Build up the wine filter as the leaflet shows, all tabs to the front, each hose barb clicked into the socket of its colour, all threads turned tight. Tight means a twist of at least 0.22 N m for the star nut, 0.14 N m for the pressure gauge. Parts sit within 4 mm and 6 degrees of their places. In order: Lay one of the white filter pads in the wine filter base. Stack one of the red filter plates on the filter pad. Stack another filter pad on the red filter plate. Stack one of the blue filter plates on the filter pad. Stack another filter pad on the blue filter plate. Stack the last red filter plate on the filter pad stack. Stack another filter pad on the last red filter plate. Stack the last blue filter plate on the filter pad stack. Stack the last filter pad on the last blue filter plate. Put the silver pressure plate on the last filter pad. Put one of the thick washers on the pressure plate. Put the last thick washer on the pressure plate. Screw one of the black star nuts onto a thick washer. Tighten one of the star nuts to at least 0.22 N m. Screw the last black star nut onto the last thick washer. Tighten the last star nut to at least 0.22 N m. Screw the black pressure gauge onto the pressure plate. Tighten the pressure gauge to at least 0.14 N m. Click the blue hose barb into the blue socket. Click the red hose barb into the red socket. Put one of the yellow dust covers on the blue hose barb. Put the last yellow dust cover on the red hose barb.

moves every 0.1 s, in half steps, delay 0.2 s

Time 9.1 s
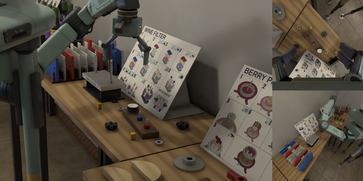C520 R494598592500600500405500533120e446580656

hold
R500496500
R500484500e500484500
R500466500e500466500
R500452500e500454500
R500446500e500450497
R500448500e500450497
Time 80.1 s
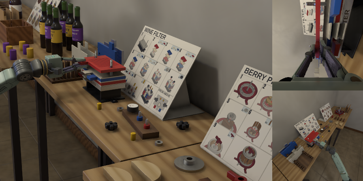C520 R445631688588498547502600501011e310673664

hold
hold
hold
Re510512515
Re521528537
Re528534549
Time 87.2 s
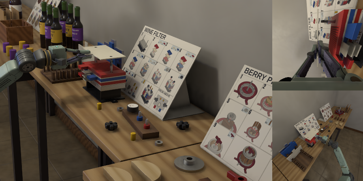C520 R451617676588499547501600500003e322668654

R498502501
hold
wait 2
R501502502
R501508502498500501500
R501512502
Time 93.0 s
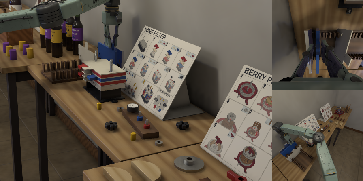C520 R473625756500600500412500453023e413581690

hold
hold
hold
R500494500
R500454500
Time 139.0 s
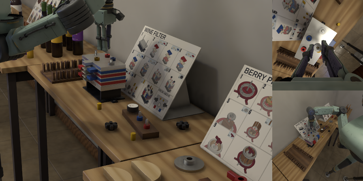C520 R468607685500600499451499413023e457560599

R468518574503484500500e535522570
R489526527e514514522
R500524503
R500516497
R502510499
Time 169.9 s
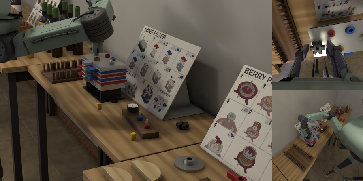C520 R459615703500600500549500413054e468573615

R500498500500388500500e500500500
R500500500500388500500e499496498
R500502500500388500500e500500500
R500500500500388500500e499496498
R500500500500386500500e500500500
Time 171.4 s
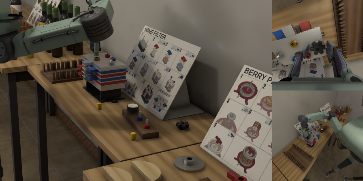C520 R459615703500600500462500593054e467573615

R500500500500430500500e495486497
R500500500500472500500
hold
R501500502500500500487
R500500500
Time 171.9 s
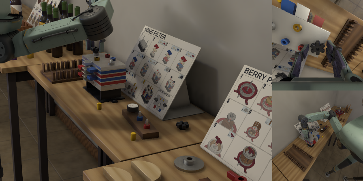C520 R459615703500600500421500562054e467572615

hold
R500500500
hold
hold
R500500500500508500495
R500500500500546500500
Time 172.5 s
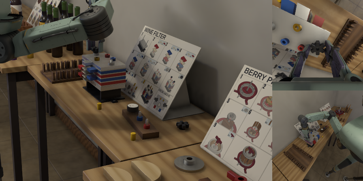C520 R459615703500600500422500562045e467572615

R500500500500586500500
R500500500500606500500
R500500500500612500500e486470493
R500500500500614500500e492484496
R500500500500614500500e502504499
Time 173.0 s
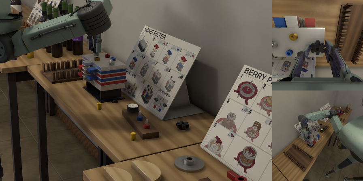C520 R459615703500600500470500595045e464565614

R500500500500614500500e499498498
R502500499500614500500e502504499
R502500499500616500500e496492498
R502500499500614500500e500502500
R500500500500612500500e500500500
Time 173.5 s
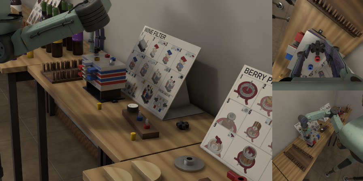C520 R459615703500600500565500576045e464564613

R500500500500614500500e503506500
R499500498500616500500e499496498
R500500497500616500500e500502497
R499500498500614500500e503506500
R499500498500612500500e500502500
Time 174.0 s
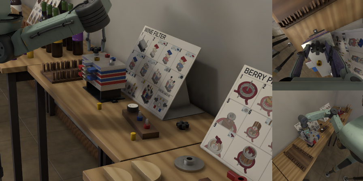C520 R459615703500600500599500485045e464564613

R499500498500614500500e500500500
R499500498500614500500e497496497
R499500498500614500500e500500500
R499500498500614500500e497496497
R499500498500614500500e503508500
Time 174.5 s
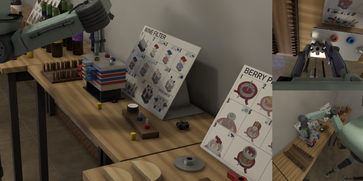C520 R459615703500600500541500409045e464564613

R499500498500612500500e499498498
R499500498500616500500e503504500
R499500498500614500500e496492498
R500500500500612500500
R500500500500604500500
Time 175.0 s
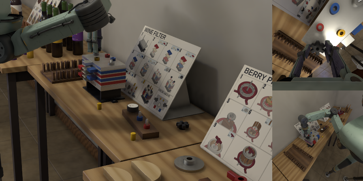C520 R459615703500600500443500418045e464564613

R500500500500568500500
hold
hold
R500500500500500500500
R500500500500500500510
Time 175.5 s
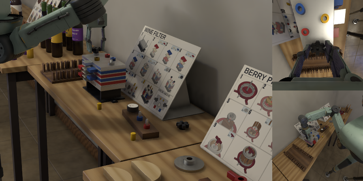C520 R459615703500600500407500464045e460558613

R500500500500500500509
hold
hold
R500500500500494500500
R500500500500458500500e514526501
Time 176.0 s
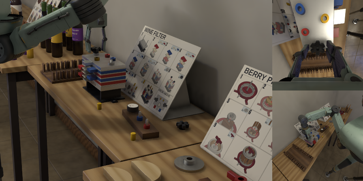C520 R459615703500600500407500464054e460558613

R498500501500418500500
R498502501500398500500
R500500500500394500500
R500500500500392500500
R500500500500392500500e521548509
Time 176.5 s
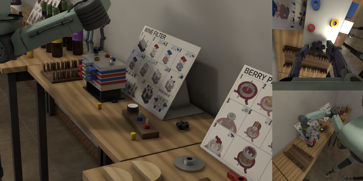C520 R459615703500600500440500420054e465566614

R500500500500394500500
R500500500500392500500e505512503
R500502500500392500500e498496501
R500500500500392500500e496488498
R500500500500394500500
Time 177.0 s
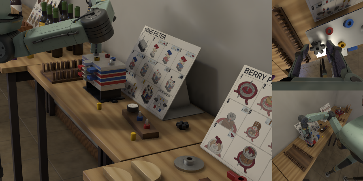C520 R459615703500600500531500405054e468573615

R500500500500394500500e499496498
R500500500500392500500
R500500500500394500500e499498498
R500500500500394500500e500500500
R500500500500394500500e497492497
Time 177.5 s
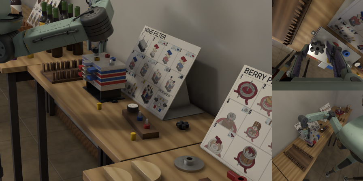C520 R459615703500600500596500470054e468574615

R500500500500390500500e499496498
R500500500500394500500e501504502
R500500500502392499500e499500498
R500500500502394499500
R500500500500392500500e499496498
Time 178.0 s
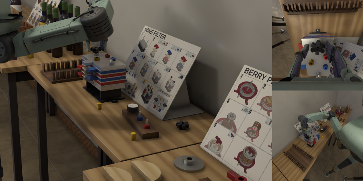C520 R459615703500600500580500560054e468573615

R500500500500398500500
R502500499500436500500
R500500500500474500500e501502502
hold
R500500500499500498460
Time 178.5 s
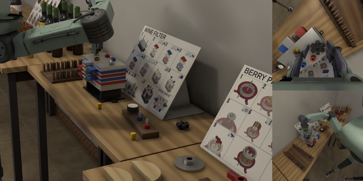C520 R459615703500600501516499599054e468574615

R500502500500500500460
R500500500500500500460
R500500500500500500460
R499500498500500500490
R500500500500500500490
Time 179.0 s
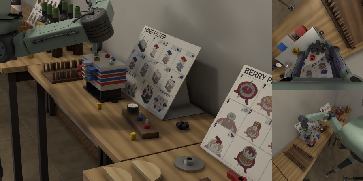C520 R459615703500600500515500599045e468574615

R500500500500508500490
R500500500500546500500
R499500498500588500500
R499500498500612500500
R500500500500616500500
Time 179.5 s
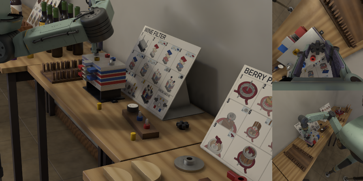C520 R459615703500600500536500593044e467570614

R500500500500618500500e489478496
R500500500500618500500e493488498
R500500500500616500500e500500500
R500500500500618500500e500498500
R500500500500616500500e503506500
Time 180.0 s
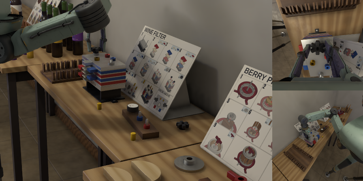C520 R459616703500600500599500517044e464564613

R500500500500618500500e504508502
R500500500500618500500e502502499
R500500500500616500500e499498498
R500500500500618500500e497494497
R500500500500618500500e499498498
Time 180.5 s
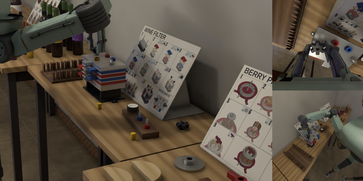C520 R459616703500600500565500424044e464565614

R500500500500616500500e497496497
R500500500500612500500e503508497
R500500500500602500500e500500497
R500500500500590500500e502502499
R500500500500574500500e503508497
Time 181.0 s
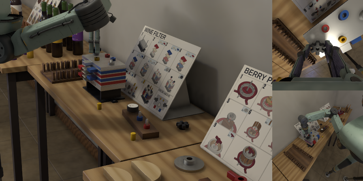C520 R459616703500600500469500405044e464565614

R500500500500560500500
R500500500500546500500
R499500498500534500500
R499500498500522500500e497496497
R499500498500512500500
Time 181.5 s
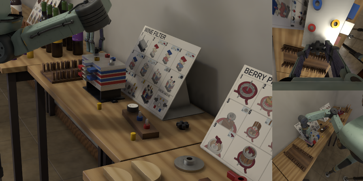C520 R459616703500600500424500435044e463563613

R500500500500508500500
R500500500500508500500
R500500500500508500500
hold
R499500498500506500500
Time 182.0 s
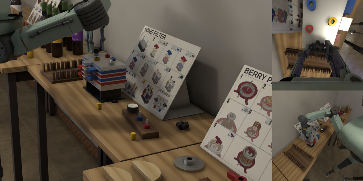C520 R459616703500600500419500441044e463563613

hold
hold
R500500500500502500512
hold
hold
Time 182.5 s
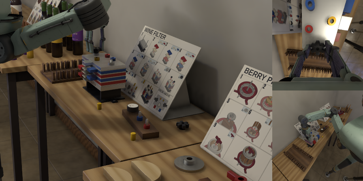C520 R459616703500600500418500442044e463563613

hold
hold
hold
R500492500
R500454500
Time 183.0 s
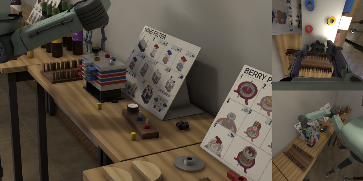C520 R459616703500600500418500443057e463563613

R505422493500494500505
R529444460500464500500
R559490424500428500500e504556439
R575522403500408500500e501572421
R578526400500404500500e486554418
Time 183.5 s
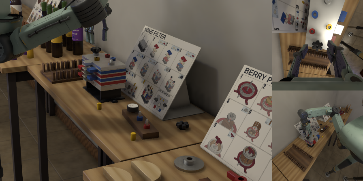C520 R464605696500600500434500425061e462564607

R575522403499404498500e470522424
R577522402499404498500e461506428
R575522400499406498500e462506436
R574522401499406498500e462506443
R575522403499406498500e471516454
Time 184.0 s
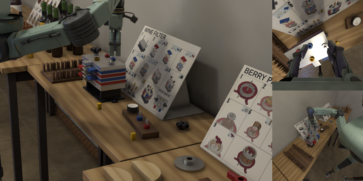C520 R485611671500600501514501401061e455572588

R575522403500404500500e472510461
R577522402500404500500e477514467
R575520403499406498500e479504475
R577522402499404498500e486512480
R575522403500404497500e493520485
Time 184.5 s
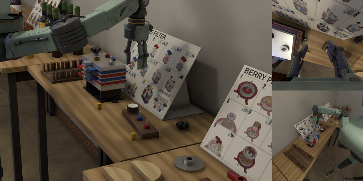C520 R505617646499600501583501445061e449575578

R575522403500404497500e495510491
R577522402500404497500e502504499
R576522404499404498500e509512505
R576530407499402498500
R572548418499404498500
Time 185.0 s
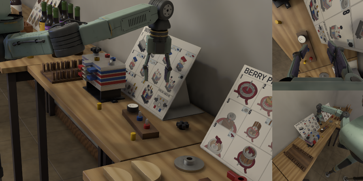C520 R525622621499600501597501526061e449578576

R572564427499404496500
R569582439499404496500
R564590452499410498500
R541572474499442498500
R516546491
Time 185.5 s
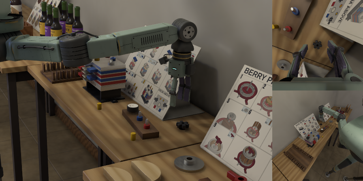C520 R543639603499600501545500589061e456589583

R503524500
R500516503
R501510504
R501506502
hold
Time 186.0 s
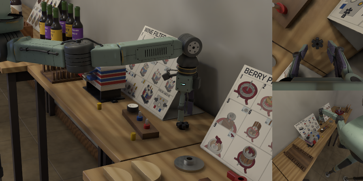C520 R545647602500600500536500593061e457592583

hold
hold
R498526501
R497548500
R497548500
R499524498500500500460
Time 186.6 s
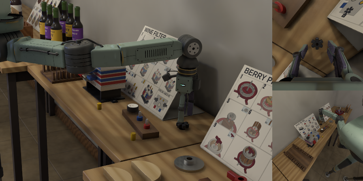C520 R545650603500600500537500593061e457595583

R500510500500500500460
R500504500500500500460
R500502500500500500460
R499500498500500500460
R500500500500500500490
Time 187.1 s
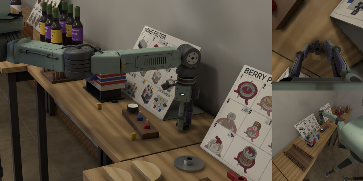C520 R545655602500600500537500593045e457597582

R500500500500500500490
R500500500500500500490
hold
hold
R497460503500496500500
R486420509500492500500
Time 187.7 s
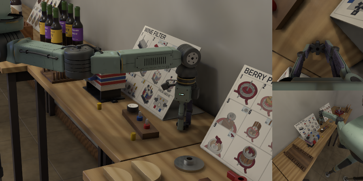C520 R545655602500600500537500593044e457597582

R461404525499478498500
R434424543500464500500
R420436557500454500500
R416442568501450502500
R419450578501450504500
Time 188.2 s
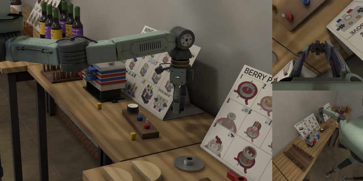C520 R535638608501600500519500598044e450587575

R419456587501448504500
R423458588500448503500
R421458590501446502500
R423460591501448502500e495464507
R424460590501450502500e499456514
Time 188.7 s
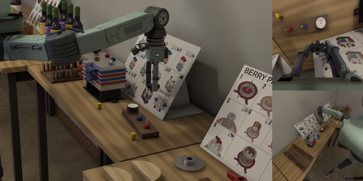C520 R514625628501600499473501596044e445581572

R423458591501448502500e507462520
R423458591503448503500
R423460591501448504500
R423460591500448503500
R421460592501448502500
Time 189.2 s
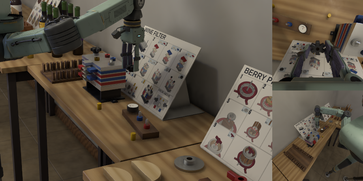C520 R494615651501600500434500575044e447573577

R427464585501452502500
R451488557501468502500
R484514521501488502500
R498524504
R502518499
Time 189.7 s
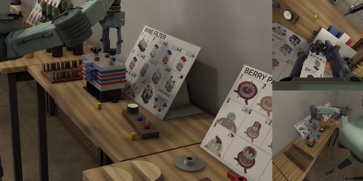C520 R477608669500600499411501546044e453571585

R500508500
R500504500
hold
hold
hold
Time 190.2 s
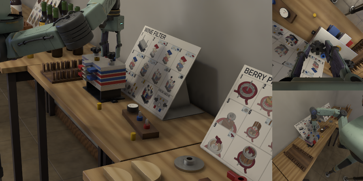C520 R477612669500600500411500546044e453572584

R500502500
R502506499
R500510497
R499510498
R500510500
R501510502
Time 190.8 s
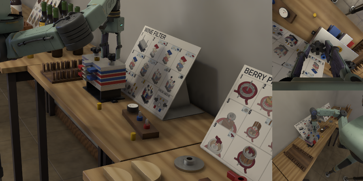C520 R477613668500600500411500546044e453573584

R500510500
R500500500
hold
hold
hold
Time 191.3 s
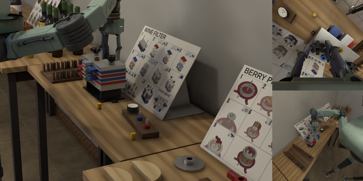C520 R477614669500600500411500546044e453573584

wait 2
R500500500500544500500
R500500500500590500500
R500500500500614500500
R500500500500616500500
R500500500500614500500e487474500
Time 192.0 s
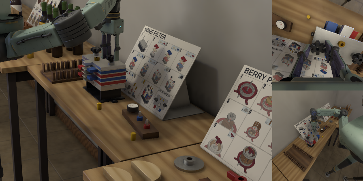C520 R477614669500600500444500583044e451568583

R500500500500614500500e493486501
R500500500500616500500e500500500
R502500499500614500500e503506500
R502500499500616500500e501500502
R502500499500616500500e500500500
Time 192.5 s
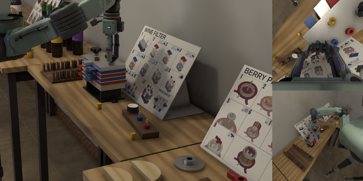C520 R477614669500600500542500591044e449565583

R502500499500614500500e497494500
R502500499500616500500e503504500
R502500499500614500500e497494500
R500500497500616500500e500502500
R500500497500614500500e497498500
